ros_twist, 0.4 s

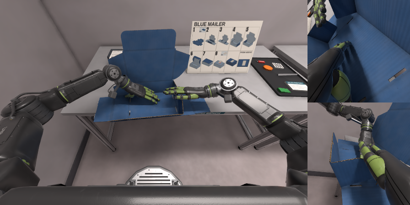R 423 -130 858, -26 53 -81, 34 83 44, 28, tips 55 104 74, 27 144 97, 4 150 106, -18 145 97, -40 123 85. L 479 81 811, 3 4 -100, 2 100 4, 96, tips -19 27 106, 27 -143 98, 5 -156 98, -17 -146 97, -39 -125 83. Base. Head 0 52. Camera 95 -1 1310, 62 0 -79, 0 -100 0

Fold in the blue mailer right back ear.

right_twist: {linear: {x: 0.001, y: -0.001, z: 0.000}, angular: {x: 0.00, y: 0.00, z: 0.00}}
right_gripper: {position: 0.028}
right_thumb: {thumb_x: 0.000, thumb_y: 0.000, thumb_z: 0.000}
right_index: {index_x: 0.000, index_y: 0.000, index_z: 0.000}
right_middle: {middle_x: 0.000, middle_y: 0.000, middle_z: 0.000}
right_ring: {ring_x: 0.000, ring_y: 0.000, ring_z: 0.000}
right_little: {little_x: 0.000, little_y: 0.000, little_z: 0.000}
left_twist: {linear: {x: 0.000, y: -0.001, z: 0.000}, angular: {x: 0.00, y: 0.00, z: 0.00}}
left_gripper: {position: 0.053}
left_thumb: {thumb_x: 0.173, thumb_y: -0.270, thumb_z: -0.093}
left_index: {index_x: 0.000, index_y: -0.004, index_z: -0.005}
left_middle: {middle_x: 0.001, middle_y: 0.000, middle_z: 0.000}
left_ring: {ring_x: -0.002, ring_y: -0.003, ring_z: -0.006}
left_little: {little_x: 0.000, little_y: 0.000, little_z: 0.000}
cmd_vel: {linear: {x: 0.000, y: 0.000}, angular: {z: 0.000}}
head: {pan: 0.00, tilt: 0.00}
